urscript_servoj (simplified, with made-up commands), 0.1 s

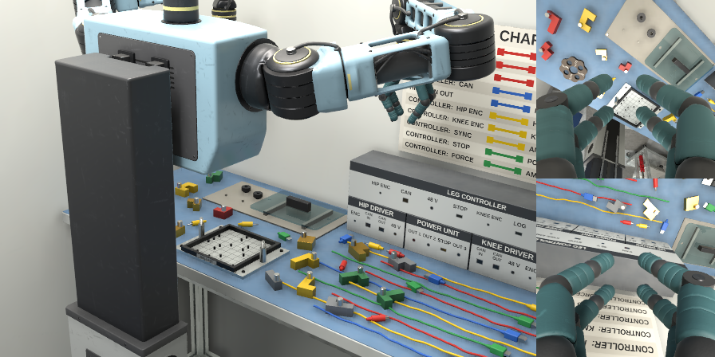R joints 107 48 -98 100 -81 89 129, 495 -200 341, 6 1 -100, -21 98 0, 22, tips 19 -18 131, 19 19 132, -19 19 132, -19 -19 132. L joints 106 61 -98 97 -80 95 -17, 482 300 339, -2 -2 -100, 60 -80 0, 21, tips 19 17 131, 19 -20 131, -19 -20 131, -19 19 131. Torso joints 853. Base. Camera -854 -944 787, 72 59 -37, 64 -77 1
right: servoj([1.8591, 0.8431, -1.7162, 1.7413, -1.4098, 1.5592, 2.2489])
right: rq_move(206)
right: set_thumb([0.019, -0.018, 0.131])
right: set_index([0.019, 0.019, 0.132])
right: set_middle([-0.019, 0.019, 0.132])
right: set_ring([-0.019, -0.019, 0.132])
left: servoj([1.8537, 1.0575, -1.7158, 1.6950, -1.3913, 1.6587, -0.2963])
left: rq_move(206)
left: set_thumb([0.019, 0.017, 0.131])
left: set_index([0.019, -0.020, 0.131])
left: set_middle([-0.019, -0.020, 0.131])
left: set_ring([-0.019, 0.019, 0.131])
set_torso([0.853])
set_base([0.000, 0.000, 0.0000])

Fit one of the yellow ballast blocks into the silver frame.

right: servoj([1.7598, 0.8780, -1.7697, 1.8061, -1.5155, 1.4292, 2.2353])
right: rq_move(229)
right: set_thumb([0.019, -0.012, 0.129])
right: set_index([0.019, 0.011, 0.129])
right: set_middle([-0.019, 0.011, 0.129])
right: set_ring([-0.019, -0.011, 0.129])
left: servoj([1.7775, 1.1507, -1.7918, 1.7482, -1.4597, 1.5293, -0.2043])
left: rq_move(226)
left: set_thumb([0.019, 0.012, 0.130])
left: set_index([0.019, -0.013, 0.129])
left: set_middle([-0.019, -0.013, 0.129])
left: set_ring([-0.019, 0.014, 0.129])
set_torso([0.854])
